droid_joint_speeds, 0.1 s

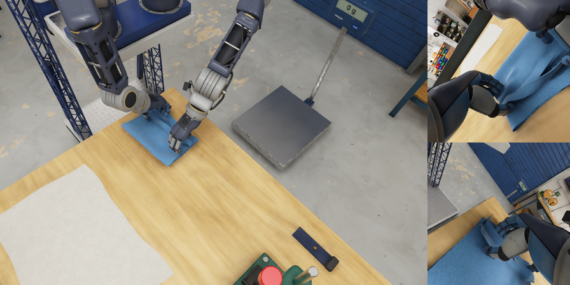R joints 29 46 10 126 49 36 -161, 529 -156 924, 0 2 -100, -6 100 2, 36, tips 13 15 104, 18 64 105, 3 64 105, -11 64 102. L joints 19 82 68 95 -69 33 -23, 665 -159 925, 0 1 -100, -5 100 1, 36, tips 13 -15 105, 18 -63 106, 4 -64 105, -11 -64 102. Torso joints 656. Camera 1094 -492 1757, -36 41 -84, 68 73 6

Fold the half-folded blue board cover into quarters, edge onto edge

[0.30, 0.06, 0.42, 0.21, 0.04, -0.22, -0.08, 0.55, 0.000, 0.000, 0.000, 0.000, 0.000, 0.000, 0.000, 0.000, 0.000, 0.000, 0.000, 0.000, 0.13, -0.09, 0.00, 0.09, 0.07, 0.19, -0.04, 0.55, 0.000, 0.000, 0.000, 0.000, 0.000, 0.000, 0.000, 0.000, 0.000, 0.000, 0.000, 0.000, -0.014]
